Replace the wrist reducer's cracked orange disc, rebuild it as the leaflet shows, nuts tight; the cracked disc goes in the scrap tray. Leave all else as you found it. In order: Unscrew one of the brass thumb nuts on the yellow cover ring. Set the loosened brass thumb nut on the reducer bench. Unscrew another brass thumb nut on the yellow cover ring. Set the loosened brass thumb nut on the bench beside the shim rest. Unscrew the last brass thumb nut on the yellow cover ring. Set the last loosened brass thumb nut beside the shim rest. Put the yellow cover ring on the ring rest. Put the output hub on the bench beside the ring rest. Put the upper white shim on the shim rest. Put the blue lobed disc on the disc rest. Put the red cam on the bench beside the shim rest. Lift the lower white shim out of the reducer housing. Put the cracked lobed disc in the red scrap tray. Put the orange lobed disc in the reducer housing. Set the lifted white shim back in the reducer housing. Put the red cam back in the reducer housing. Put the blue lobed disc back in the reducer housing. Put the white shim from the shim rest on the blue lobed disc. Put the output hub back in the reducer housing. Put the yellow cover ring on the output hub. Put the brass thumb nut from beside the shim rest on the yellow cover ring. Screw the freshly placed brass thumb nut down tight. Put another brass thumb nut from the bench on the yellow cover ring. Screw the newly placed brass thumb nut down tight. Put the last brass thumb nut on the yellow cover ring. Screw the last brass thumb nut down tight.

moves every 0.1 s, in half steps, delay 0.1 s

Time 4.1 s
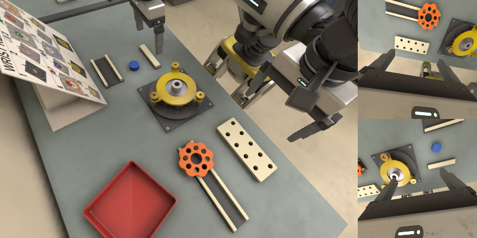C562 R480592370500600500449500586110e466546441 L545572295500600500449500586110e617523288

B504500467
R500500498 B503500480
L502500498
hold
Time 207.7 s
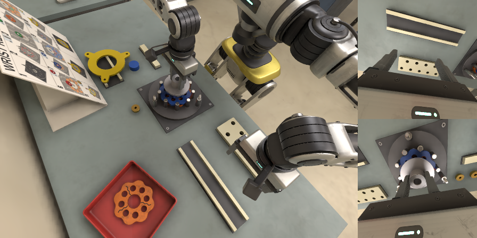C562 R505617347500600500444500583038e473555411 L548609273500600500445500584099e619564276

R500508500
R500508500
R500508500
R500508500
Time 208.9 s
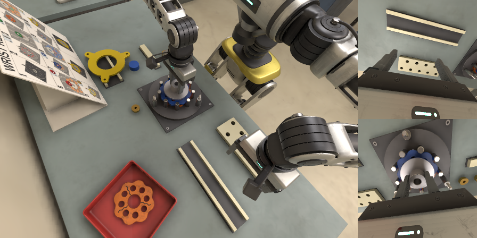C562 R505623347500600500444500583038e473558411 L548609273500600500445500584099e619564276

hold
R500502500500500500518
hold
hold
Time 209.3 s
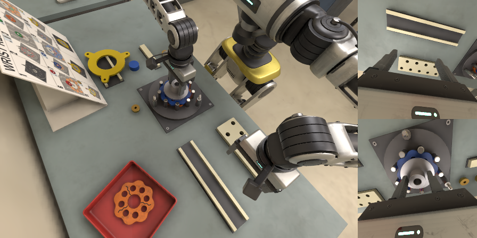C562 R505624347500600500444500583056e473558411 L548609273500600500445500584099e619564276

hold
R500488500
R500468500
R492456506500504500500
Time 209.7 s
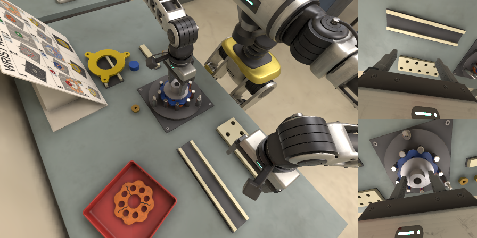C562 R505620347500600500444500583056e473557411 L548609273500600500445500584099e619564276

R478456517500512500500
R458466531500520500488
R438484547500526500500e479484565
R425496557500530500500
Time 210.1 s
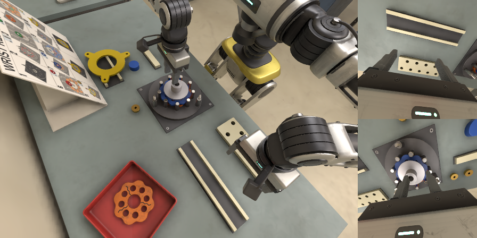C562 R496613354500600500456500590044e470552421 L548609273500600500445500584099e619564276

R421498560500530500500
R423500560502530500500
R423500560502530500500
R423500560500528500500
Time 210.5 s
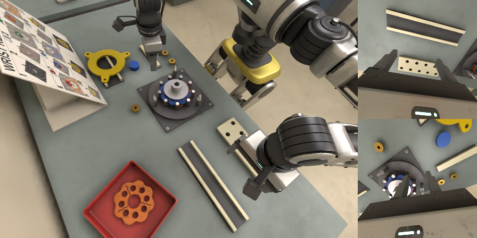C562 R479613367500600500479500598044e466553438 L548609273500600500445500584099e619564276

R421500560500528500500
R421502558502530500500
R421502558502530500500e504498552
R423500560500530500500
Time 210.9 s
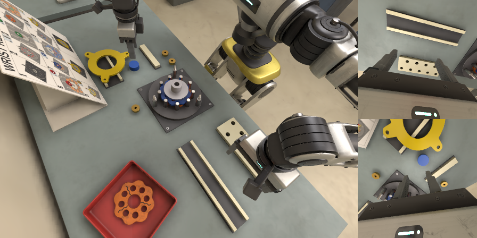C562 R461614380500600500501500600044e466554452 L548609273500600500445500584099e619564276

R423498560500528502500
R425510557500530500500
R431526552500534500500
R448542539502532500500
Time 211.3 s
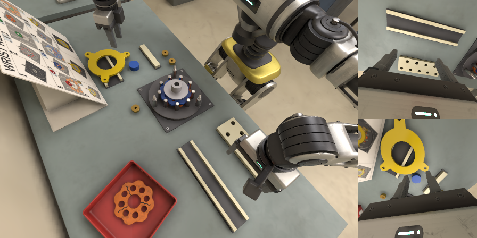C562 R445616393501600500525500597044e468556461 L548609273500600500445500584099e619564276

R473552520502526502500
R490552508500520502500
R498538502500512500500
R498520500500506500500
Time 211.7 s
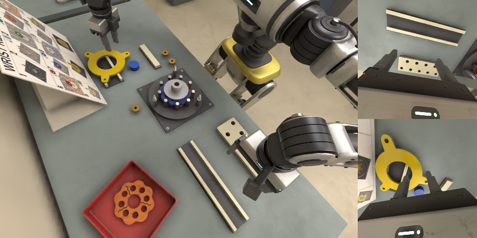C562 R441626396500600500540500592044e468561462 L548609273500600500445500584099e619564276

R500508498
hold
hold
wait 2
R500512500500502500500
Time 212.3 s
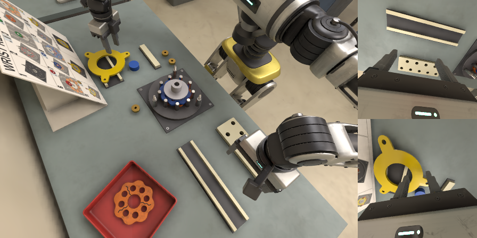C562 R441627396500600500541500591044e467561462 L548609273500600500445500584099e619564276

R500526500
R500528500
R500524498
R500520500
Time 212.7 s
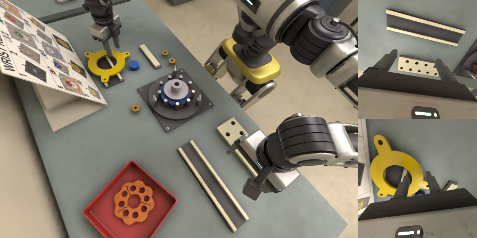C562 R441632396500600500542500591044e467564461 L548609273500600500445500584099e619564276

R500516500
R500510500
hold
hold
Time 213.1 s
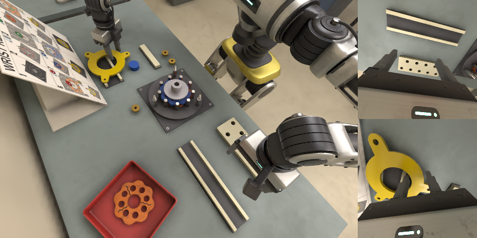C562 R441635396500600500542500591044e467565461 L548609273500600500445500584099e619564276

R500498500500500500460
R500498500500500500460
R500500500500500500468
hold
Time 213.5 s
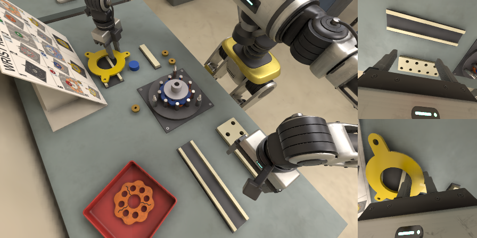C562 R441635396500600500542500591032e467565461 L548609273500600500445500584099e619564276

hold
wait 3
R500478500
R500454500e502472502
R500436498498496502500
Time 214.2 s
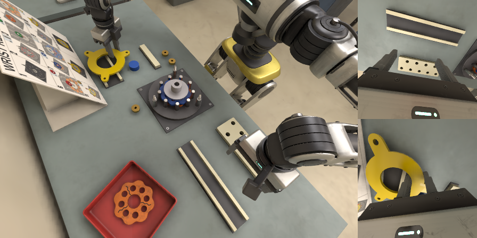C562 R441631396501600500542499591032e467562461 L548609273500600500445500584099e619564276

R502428498500492502500
R512426492500482500500
R525430481498470500500
R548452468500464500500
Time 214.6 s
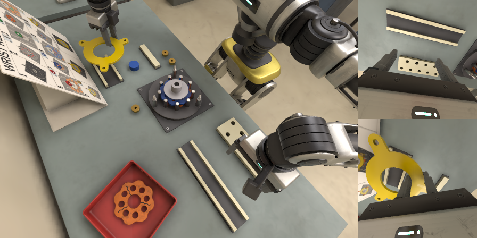C562 R444615394500600500528500596032e468556462 L548609273500600500445500584099e619564276

R568474456500464500500
R580490446500464500500
R585496443498464500500
R587500444498464500500
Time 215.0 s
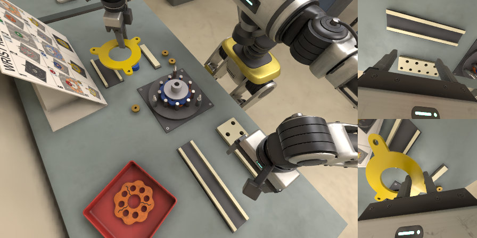C562 R461612383500600501500499600032e467554454 L548609273500600500445500584099e619564276

R585500443498466500500e496490446
R585498443498466500500e498490438
R587498444498466500500e501492434
R587498444498466500500e504494429
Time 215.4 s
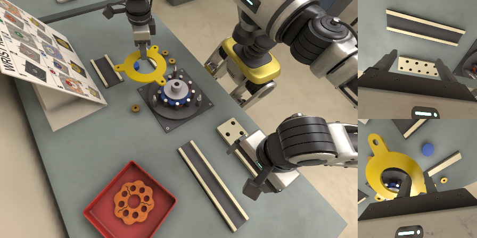C562 R480612370500600500473499596032e466552441 L548609273500600500445500584099e619564276

R582500445498466500500e509496426
R572506453498466498500
R558514462498470498500
R534520477498480500500
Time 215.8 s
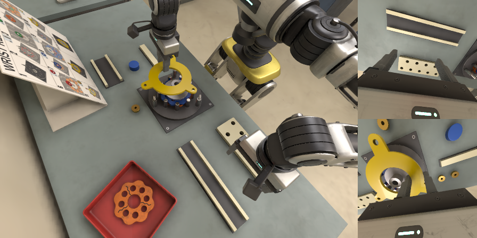C562 R496614360500600500450500587032e468552426 L548609273500600500445500584099e619564276

R514522491500488500500
R504512499
hold
R500498500
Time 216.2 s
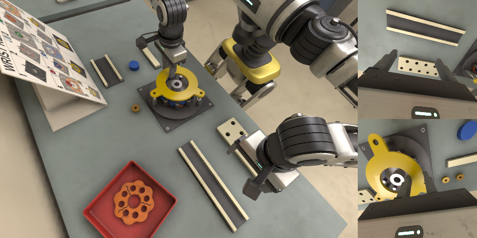C562 R498617359500600501445499584032e468554424 L548609273500600500445500584099e619564276

R500498500498500500500
hold
hold
R500502500498500498500
R498506498
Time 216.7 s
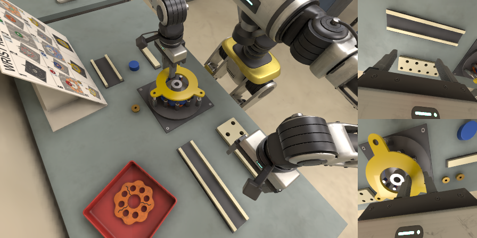C562 R498617359500600500445500584032e468554424 L548609273500600500445500584099e619564276

R498508498
R500510500
R500510500
R500508500
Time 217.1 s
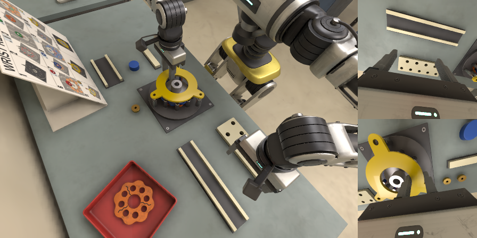C562 R498620359500600500445500584032e468555424 L548609273500600500445500584099e619564276

R500508500
R500510500
R500510500
R500510500
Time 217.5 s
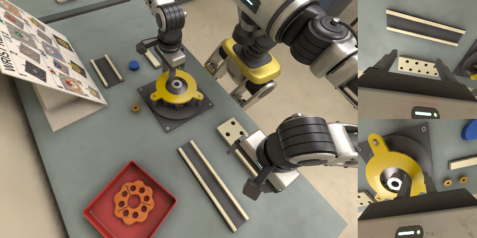C562 R498622359500600500445500584032e468557424 L548609273500600500445500584099e619564276

R500508500
R500508500
R500506500
hold
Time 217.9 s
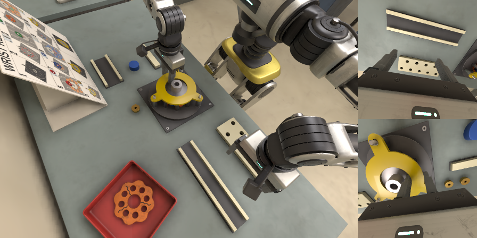C562 R498624359500600500445500584032e468558424 L548609273500600500445500584099e619564276

hold
R500502500500500500511
hold
hold
hold
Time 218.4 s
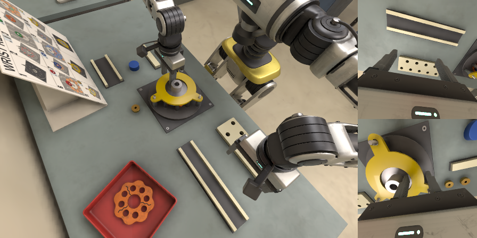C562 R498624359500600500445500584043e468558423 L548609273500600500445500584099e619564276

R500488500
R502464500500498500500
R499450522500488500500
R495452556500476500500
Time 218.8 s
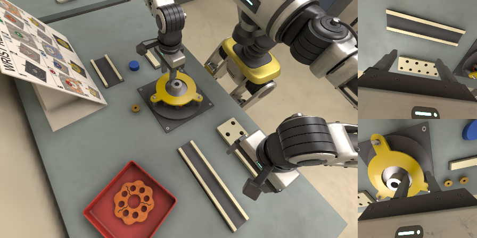C562 R498619359500600500444500583043e468555426 L548609273500600500445500584099e619564276

R491466584500470500500
R490484598500470500500e492490599
R490496605500472500500e498498608
R490500606502474500500e505504612
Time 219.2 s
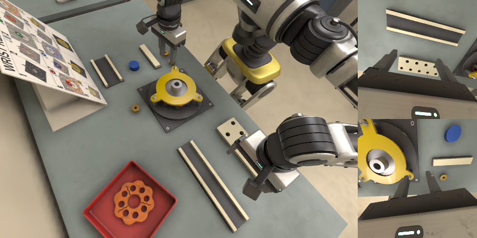C562 R496613378500600499427500569043e466553447 L548609273500600500445500584099e619564276

R491510603502472498500e514512610
R492526597502468498500
R493546574502470500500
R497562540500474500500
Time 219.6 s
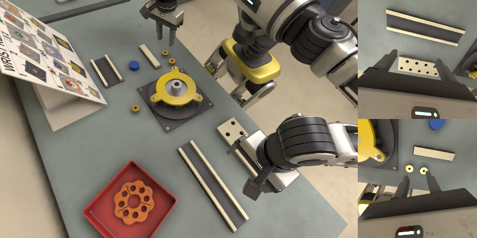C562 R494617400500600500414500551043e470557469 L548609273500600500445500584099e619564276

R499560514500482500500
R500544502502488500500
R500524500
R500510500500498500500
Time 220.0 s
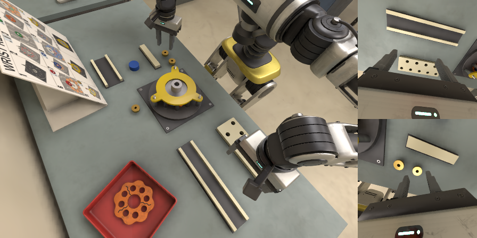C562 R494628403500600500408500539043e470563470 L548609273500600500445500584099e620564276

hold
hold
hold
hold
R500516500
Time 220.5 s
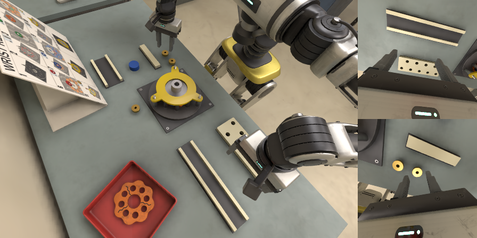C562 R494629403500600500408500539043e470563471 L548609273500600500445500584099e619564276

R500532500
R500534500
R500528500
R502524500
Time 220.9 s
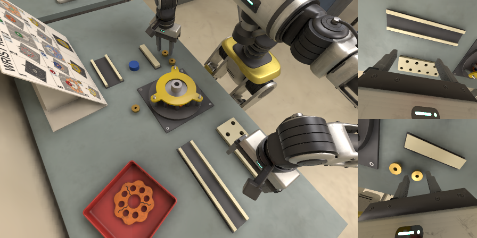C562 R494636403500600500408500539043e470566470 L548609273500600500445500584099e619564276

R500520500
hold
hold
R500500500
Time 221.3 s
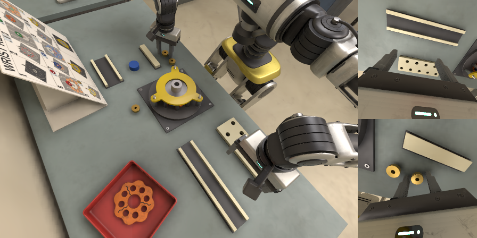C562 R494638403500600500408500539043e470568470 L548609273500600500445500584099e619564276

R500500500500500500460
R500500500500500500460
R500500500500500500460
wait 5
R500476500
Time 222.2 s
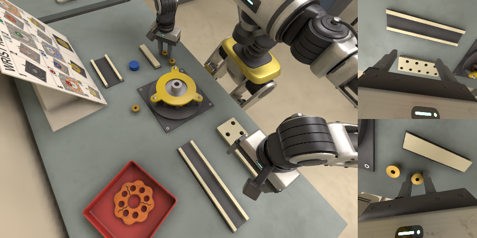C562 R494638403500600500408500539029e470568470 L548609273500600500445500584099e619564276

R500452500e501470504 Le500502500
R500438500e502464509
R502432498500498500500e503464507
R504422493500484500500e502460492
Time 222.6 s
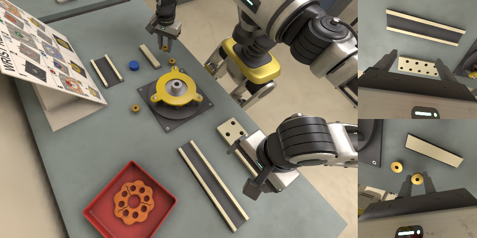C562 R494628403500600500408500539029e470561471 L548609273500600500445500584099e619564276

R507418479500470500500e497454477
R516438446500462500500
R523466417502460500500
R529486402502462500500
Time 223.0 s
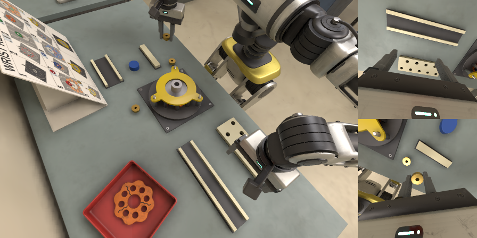C562 R496613395500600500401500516029e467553457 L548609274500600500445500584099e619564276

R531498402500464500500
R528506412498468500500
R523512425498472500500e504502419
R513520452498478500500
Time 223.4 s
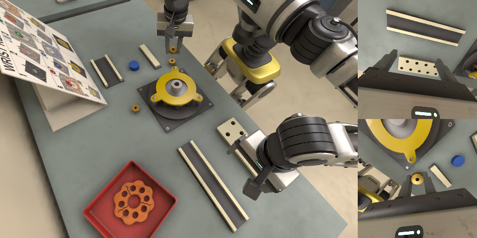C562 R503613375500600501401500490029e467553434 L548609273500600500445500584099e619564276

R506524475498484500500
R502516490
R500506498500498500500
hold
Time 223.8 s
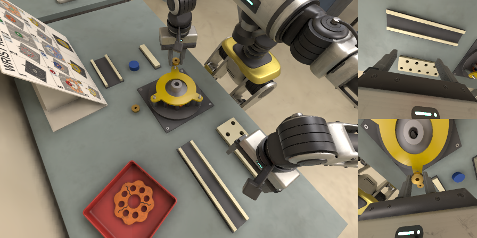C562 R504616369500600500402500480029e467555431 L548609273500600500445500584099e619564276

hold
hold
R500502500
R500506502
R500508502
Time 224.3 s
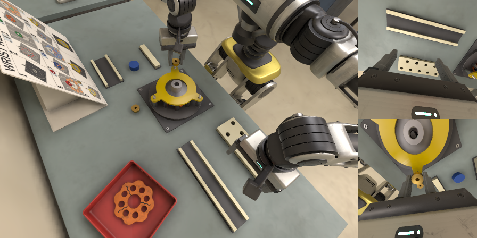C562 R504617370500600500402500480029e467555431 L548609273500600500445500584099e619564276

R500508500
R500508500
R500510500
R500510500
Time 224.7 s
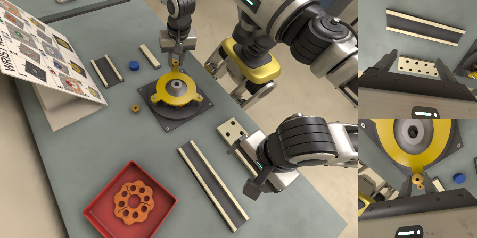C562 R504619370500600500402500480029e467556431 L548609273500600500445500584099e619564276

R500508500
R500506500
hold
hold
R500502500500534500500
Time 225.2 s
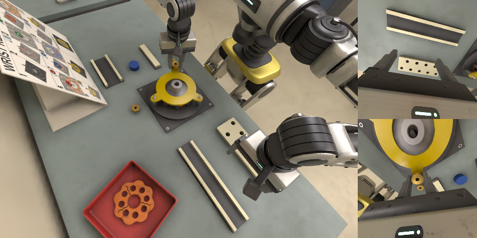C562 R504620370500600500402500480029e466557431 L548609273500600500445500584099e619564276

R500502500500570500500
R500502500500592500500
R500502500500604500500e499490504
R500502500500608500500
